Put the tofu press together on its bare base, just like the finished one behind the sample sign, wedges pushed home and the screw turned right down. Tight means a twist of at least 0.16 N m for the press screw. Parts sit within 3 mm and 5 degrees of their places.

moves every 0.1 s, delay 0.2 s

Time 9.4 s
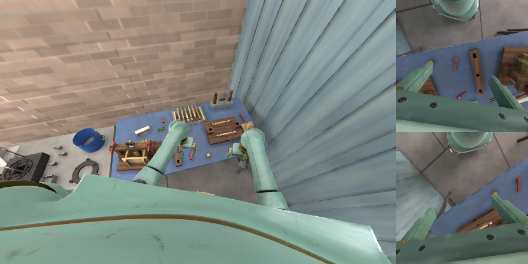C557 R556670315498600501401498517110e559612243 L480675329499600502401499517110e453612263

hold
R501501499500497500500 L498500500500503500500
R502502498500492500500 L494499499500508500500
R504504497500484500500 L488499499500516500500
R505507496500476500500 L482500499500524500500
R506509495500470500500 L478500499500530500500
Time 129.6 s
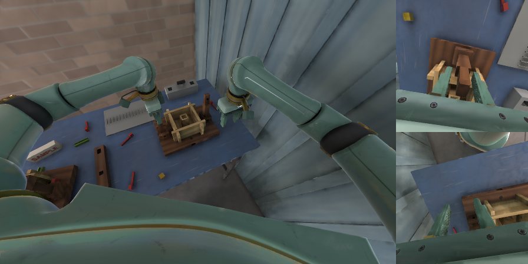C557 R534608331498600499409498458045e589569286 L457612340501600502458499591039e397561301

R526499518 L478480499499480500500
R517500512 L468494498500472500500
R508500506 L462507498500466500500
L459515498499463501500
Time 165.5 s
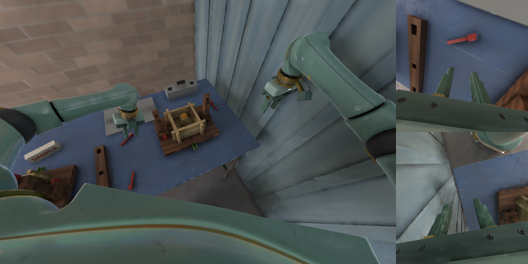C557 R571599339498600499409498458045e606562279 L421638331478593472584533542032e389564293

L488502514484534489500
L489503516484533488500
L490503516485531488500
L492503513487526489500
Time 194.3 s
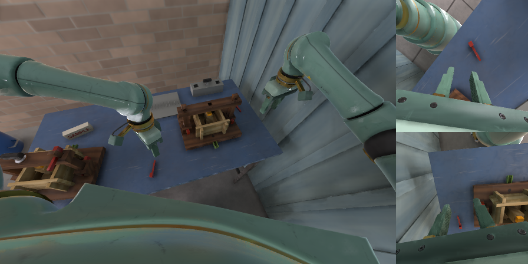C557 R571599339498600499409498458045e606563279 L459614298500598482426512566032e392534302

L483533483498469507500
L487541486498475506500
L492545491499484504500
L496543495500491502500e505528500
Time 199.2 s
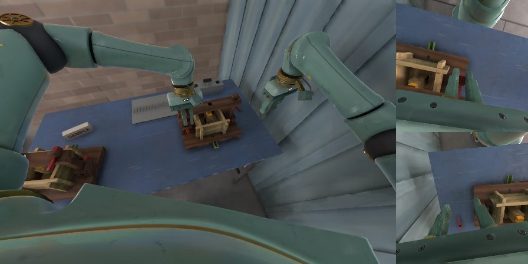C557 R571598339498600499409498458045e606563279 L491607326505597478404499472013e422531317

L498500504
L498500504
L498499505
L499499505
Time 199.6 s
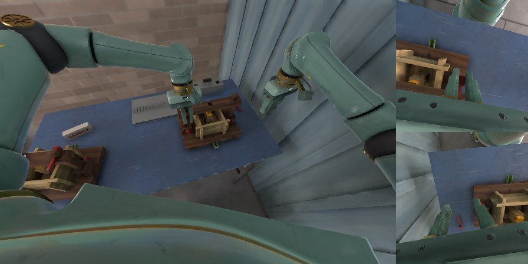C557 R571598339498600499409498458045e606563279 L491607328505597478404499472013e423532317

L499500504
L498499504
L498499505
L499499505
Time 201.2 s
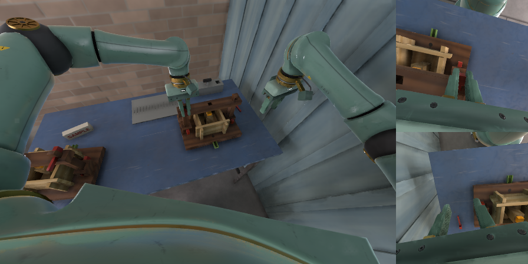C557 R571598339498600499409498458045e606563279 L488606338505597478404499472013e424533318

L499499504
L499500503
L499500503
L499500503
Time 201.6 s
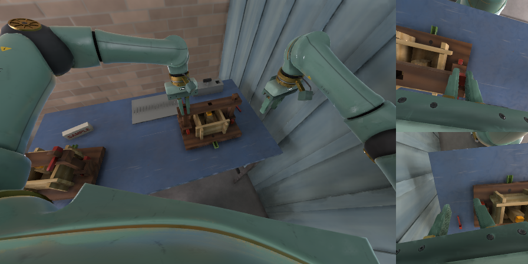C557 R571598339498600499409498458045e606563279 L487606340505597478404499472013e424533318

hold
hold
hold
L500500499
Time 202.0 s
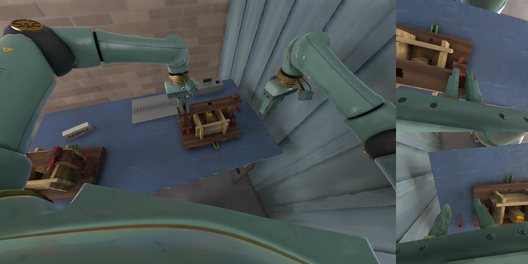C557 R571598339498600499409498458045e606563279 L487607341505597478404499472013e424533318

hold
L500500499
hold
hold
hold
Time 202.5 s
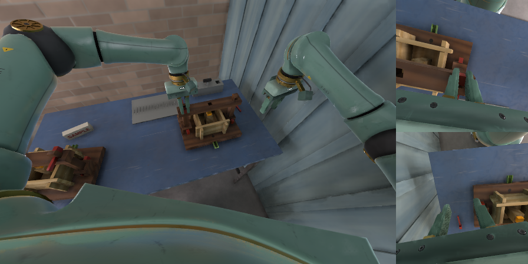C557 R571598339498600499409498458045e606563279 L487607341505597478404499472013e424533318

hold
L500500499
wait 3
L500500499499500500514
L500500499500500500512
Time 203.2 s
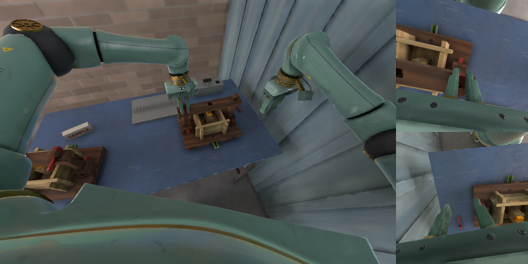C557 R571598339498600499409498458045e606563279 L487607341505597478404499472013e424533318

hold
hold
R499499496 L499493500
R498499490 L499483501500499500500
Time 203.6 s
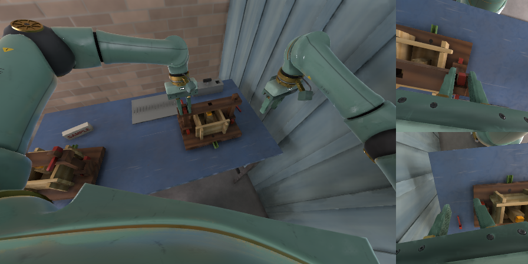C557 R571598339498600499409498458045e606563279 L487607340505597478404499472025e424534318

R497500483 L498478503501495502500
R496500476 L495478507503489504500
R496500476 L493483512505482505500
R497500481 L490489516507476506500
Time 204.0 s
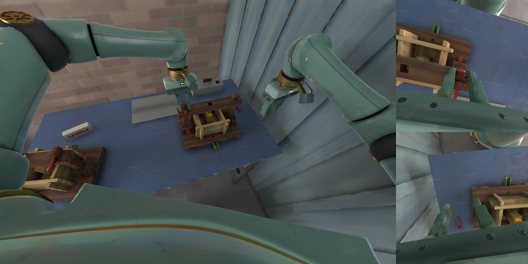C557 R570598335498600500409498458045e609563277 L487601341505598479405498469025e424530317

R498500489 L488494520509472507500
R499500495 L488495521510470506500
L491496518509473505500
L493497513506480503500
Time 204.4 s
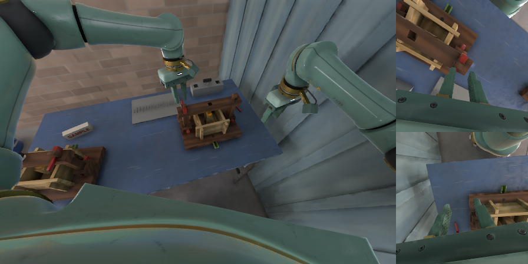C557 R569598327498600500409498458045e613562273 L483596348501599490422495438025e423523316

L496498507504489501500
L498498503
hold
hold
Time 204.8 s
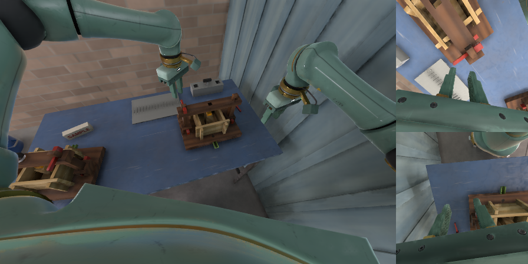C557 R569599327498600499409498458045e613562273 L480595355498600500445499416025e423519315

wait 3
R499499500
R499499501
R499499500
hold
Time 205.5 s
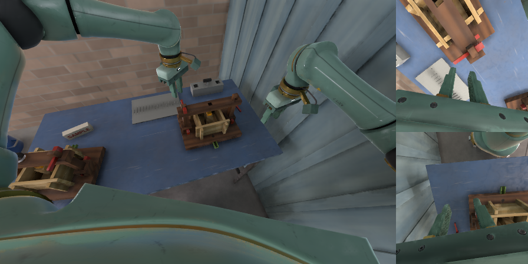C557 R569598327498600499409498458045e613562273 L480594355498600500445499416025e423519315

hold
hold
B501501497
B504503491
B508504484
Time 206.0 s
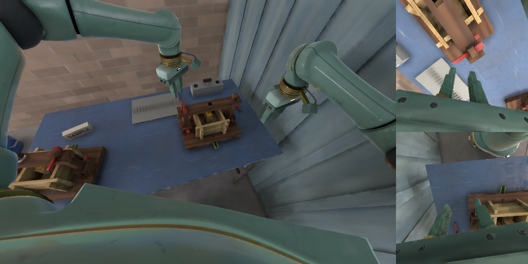C557 R568598327498600499409498458045e613562273 L480595355498600500445499416025e423519315

R500500501 B511506477
B514507471
B516508466
B519510461
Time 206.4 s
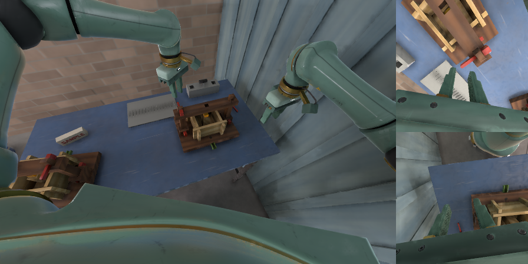C557 R568598327498600499409498458045e613562273 L480594355498600500445499416025e422519316

B521511457
B523511453
B524511451
B524512449
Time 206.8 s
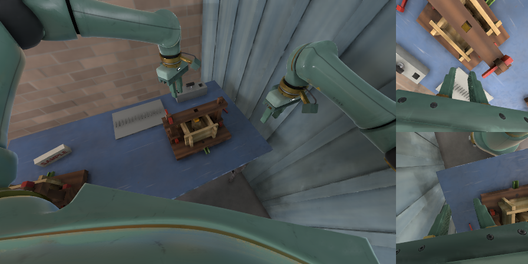C557 R568598327498600499409498458045e613562274 L480594355498600500445499416025e423519316

B525513448
B525513448
B524512450
B524511452
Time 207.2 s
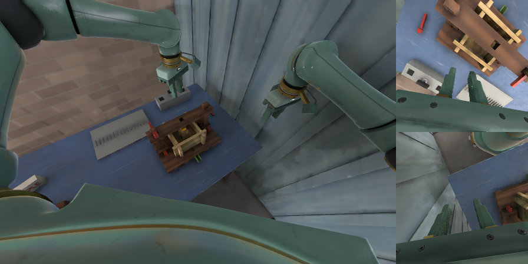C557 R568598327498600499409498458045e613562274 L480594355498600500445499416025e422519316

B522511455
B520510458
B518509462
B516508467
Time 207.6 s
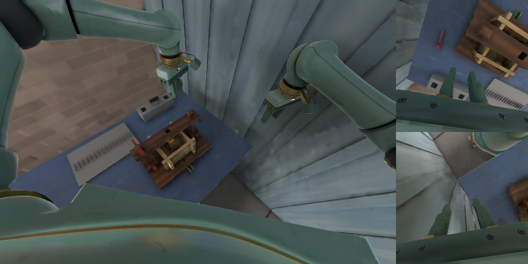C557 R568598327498600499409498458045e613562273 L480595355498600500445499416025e422519315

B513507474
B510505480
B506503486
B503502493
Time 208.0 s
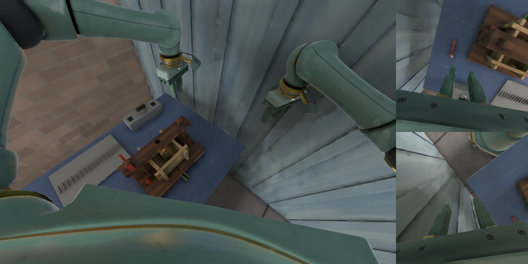C557 R568598327498600499409498458045e613562273 L480595355498600500445499416025e422519315

hold
hold
hold
hold
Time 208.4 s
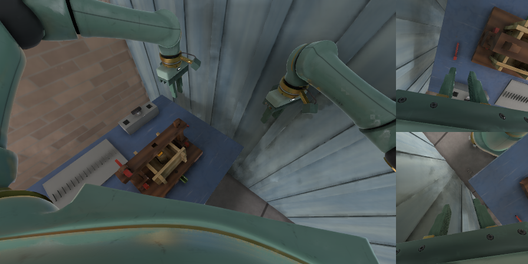C557 R568598327498600499409498458045e613562273 L480594355498600500445499416025e423519315

L499508502
L497518504500500500507
L495530507
L493540511
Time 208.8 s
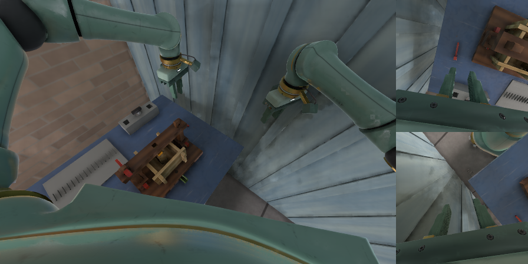C557 R568598327498600499409498458045e613562273 L479597356498600500445499416025e423520316

L492548513
L492551513
L492553513
L493551513
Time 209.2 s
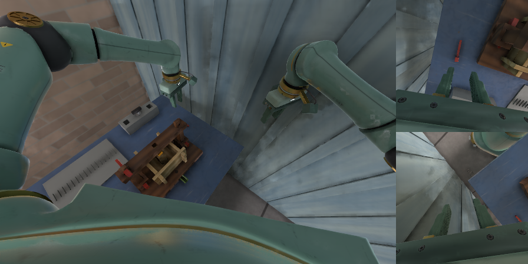C557 R568598327498600499409498458045e613562273 L476616360498600499445498416032e425531318

L494547512
L494540510
L496530506
L498520502
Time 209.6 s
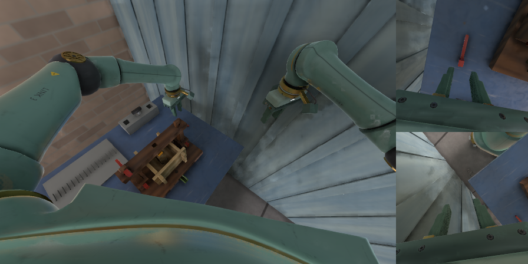C557 R568598327498600499409498458045e613562273 L473638366498600499445498416032e430547318

L500509500
hold
L500500500
hold
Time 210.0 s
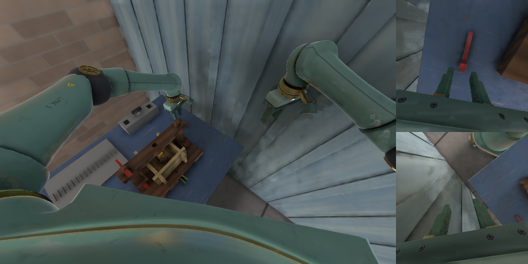C557 R568598327498600499409498458045e613562273 L473645367498600500445499416032e434554317

L500501500
L500507500
L500515499
L500518499
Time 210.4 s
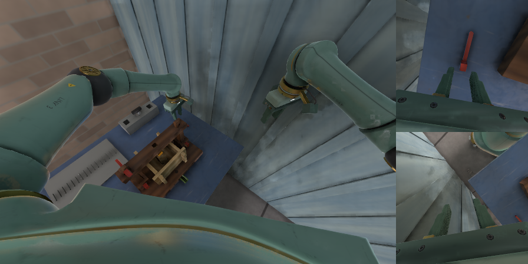C557 R568598327498600499409498458045e613562273 L473646367498600500445499416032e434555317

L500517499
L500511499
L500505499500500501468
L500501500
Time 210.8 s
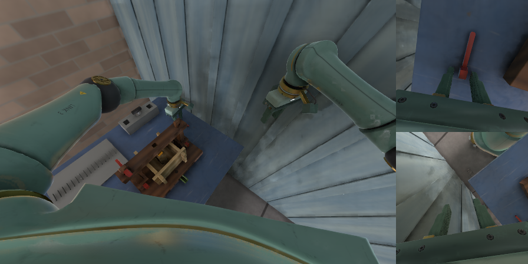C557 R568598327498600499409498458045e613562273 L473653367498600500445499416032e437560316

hold
hold
L500498500
L500490500e495489502
L500479500e490481504
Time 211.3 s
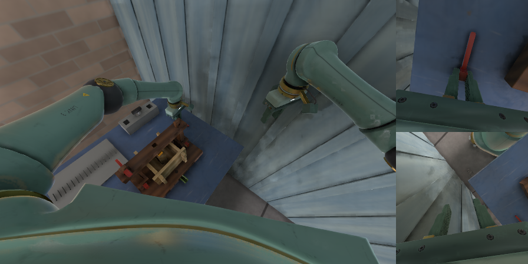C557 R568598327498600499409498458045e613562273 L473654367497600500445498416013e438561316

L500465500e485473505
L500453499e482466505
L500445499e482463503
L500441499499501500500e484462501
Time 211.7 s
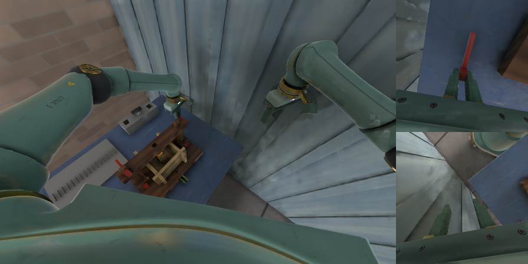C557 R568598327498600499409498458045e613562273 L473639367497600501445499416013e432549318

L501439497499504500500
L502441495499508500500
L504446491499515500500
L507452486500522500500
